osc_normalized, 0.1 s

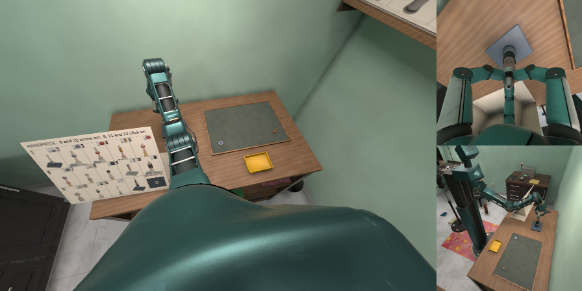R 669 25 981, 0 0 -100, -95 -30 0, 17, tips 0 -17 137, 15 8 137, -15 8 137. Base. Camera 98 -24 1494, 48 -19 -86, -36 -93 0

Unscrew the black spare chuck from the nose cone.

[0.000, -0.002, 0.002, 0.005, -0.002, -0.009, 0.99, 0.000, -0.026, 0.002, 0.000, 0.000, 0.000, -0.016, 0.014, -0.004, 0.000, 0.000, 0.000]
